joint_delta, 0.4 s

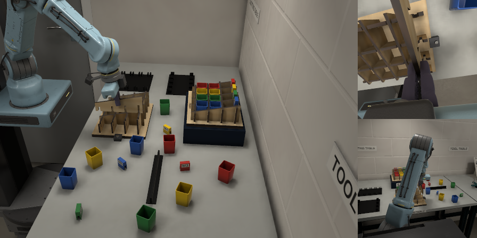R joints 45 29 21 99 -22 53 -35, 529 -254 140, 17 0 -99, -1 -100 0, 5. Torso joints 489. Base. Camera 777 -1248 731, -2 83 -55, 100 4 2

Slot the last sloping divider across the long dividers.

R505509496508502480501495 B500500500
